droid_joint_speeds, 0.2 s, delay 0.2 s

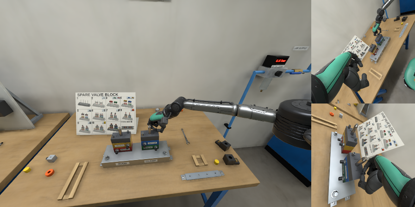R joints 91 39 -102 89 91 -41 -4, 547 -67 161, 0 -1 -100, 60 80 -1, 2, tips 18 35 107, 18 60 108, 6 43 74, -10 40 66, -21 39 60. L joints 6 69 54 132 107 -109 9, 270 329 446, 0 0 -100, -86 51 0, 12, tips 17 -28 106, 17 -67 108, 6 -44 74, -10 -40 66, -21 -39 59. Torso joints 322. Base. Camera 114 -10 601, 85 -10 -52, -11 -99 1

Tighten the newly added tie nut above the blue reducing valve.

[-0.03, 0.03, 0.04, 0.03, -0.04, -0.02, 0.02, 1.00, 0.010, 0.075, -0.046, 0.016, -0.061, -0.048, 0.000, 0.000, -0.010, 0.000, 0.000, -0.010, 0.001, -0.003, -0.014, 0.00, 0.00, 0.01, 0.01, 0.01, 0.00, 0.01, 0.87, 0.000, 0.000, 0.000, 0.000, 0.000, 0.000, 0.000, 0.000, 0.000, 0.000, 0.000, 0.000, 0.000, 0.000, 0.000, 0.000, 0.000, 0.000, 0.00]
